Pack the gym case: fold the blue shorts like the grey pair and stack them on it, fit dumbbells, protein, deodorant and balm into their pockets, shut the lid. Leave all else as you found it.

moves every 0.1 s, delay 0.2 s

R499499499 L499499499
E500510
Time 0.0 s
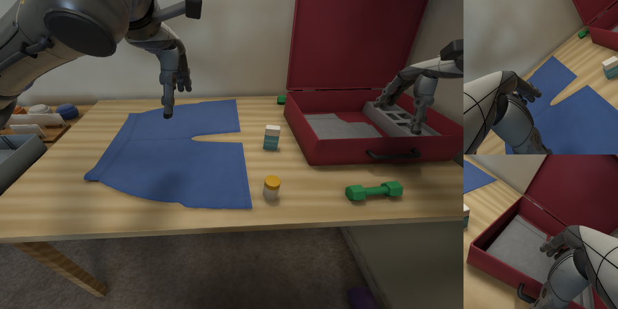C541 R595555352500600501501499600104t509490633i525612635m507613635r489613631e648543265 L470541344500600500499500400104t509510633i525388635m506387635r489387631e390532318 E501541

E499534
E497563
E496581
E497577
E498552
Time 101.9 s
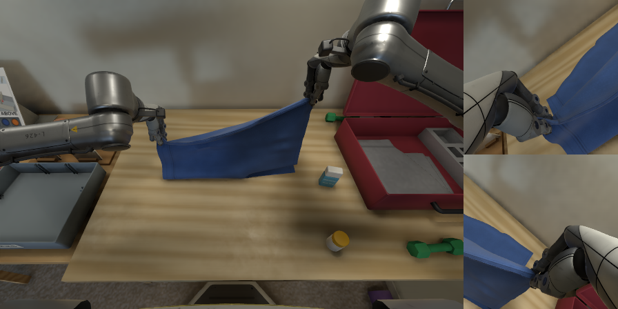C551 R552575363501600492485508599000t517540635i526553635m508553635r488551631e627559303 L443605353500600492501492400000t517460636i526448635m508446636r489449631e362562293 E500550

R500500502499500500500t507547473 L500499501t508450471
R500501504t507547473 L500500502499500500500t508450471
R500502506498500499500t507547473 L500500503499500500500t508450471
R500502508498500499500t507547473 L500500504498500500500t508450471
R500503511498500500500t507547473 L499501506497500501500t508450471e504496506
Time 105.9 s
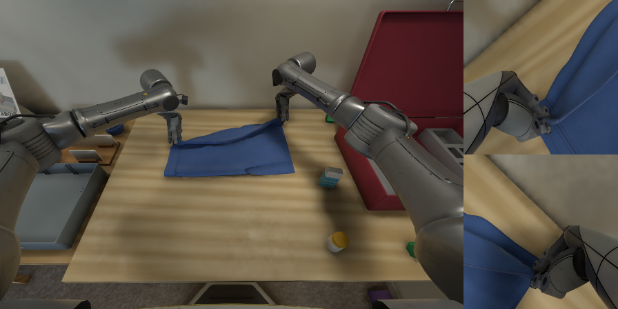C551 R551635412506590457486543589000t517541635i526553635m508553635r488551631e580573327 L443637381500585447500447415000t517460635i526448635m508447636r489449631e388573314 E500550

R500504498t507547472 L501501499t508450470
R500502498t507547472 L501501499t508450470
Rt507547472 L500500499t508450470
R501499498t507547472 Lt508450470
Rt507547472 Lt508450470
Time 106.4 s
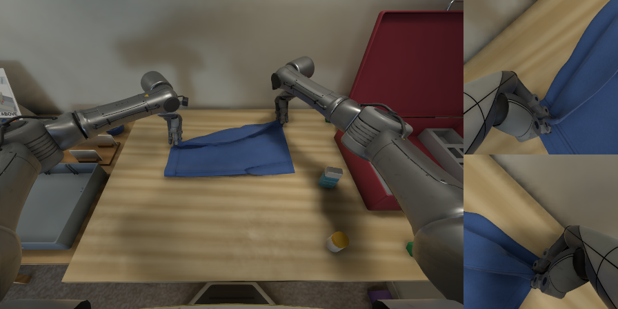C551 R551639412506590457487543589000t517541635i526553635m508553635r488551631e578575327 L443639381500585447500447415000t517460635i526448635m508447636r489449631e389574314 E500550

Rt507547472 L500499499499500500500t508450470
R500499498t507547472 Lt508450470
Rt507547472 Lt508450470
Rt507547472 Lt508450470
Rt507547472 Lt508450470
Rt507547472 Lt508450470
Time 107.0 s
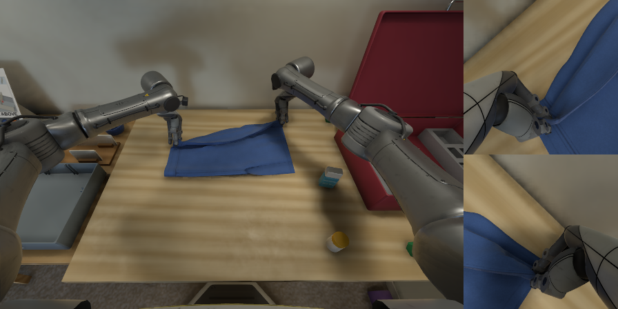C551 R551639412506590457487543589000t517541635i526553635m508553635r488551631e579575327 L443639381500584446500446416000t517460635i526448635m508447636r489449631e389573314 E500550

R501499497t507547472 Lt508450470
Rt507547472 Lt508450470
Rt507547472 Lt508450470
R500498498t507547472 Lt508450470
Rt507547472 Lt508450470
Rt507547472 Lt508450470
Rt507547472 Lt508450470
R500497497t507547472 L500498498t508450470
R500496496t507547472 L500496497501500500500t508450470
R501493494t507547472 L501495496t508450470e499496502
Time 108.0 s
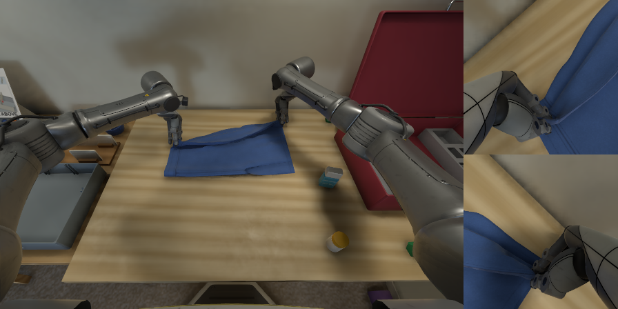C551 R551639412506590457487543589000t517541635i526553635m508553635r488551631e579575326 L443639381500584446500446416000t517460635i526448635m508447636r489449631e389573314 E500550

R501491493t507547472e506496500 L501494496t508450470
R501488491t507547472 L500492495501500500500t508450470
R500484489500500500500t507547472 L500490494t508450470
R501482486501500500500t507547472 L499489492502500500500t508450470
R501479485t507547472 L499486490502500500500t508450470
